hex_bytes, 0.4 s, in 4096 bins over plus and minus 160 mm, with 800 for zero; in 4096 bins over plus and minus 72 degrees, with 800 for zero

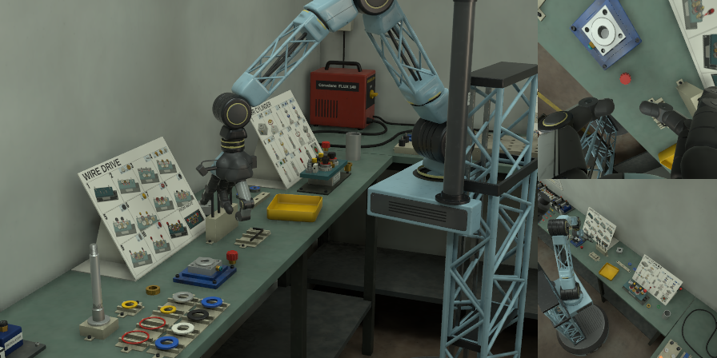R -93 679 1965, 0 100 1, -48 -1 88, 38, tips 0 -32 158, 30 122 159, 0 29 160, -30 125 157. Base. Camera 809, 0 28 96, 100 1 0

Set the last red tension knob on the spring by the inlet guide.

86D7DAA957FF8017CBC03800800800800800800800800800800800800800800800
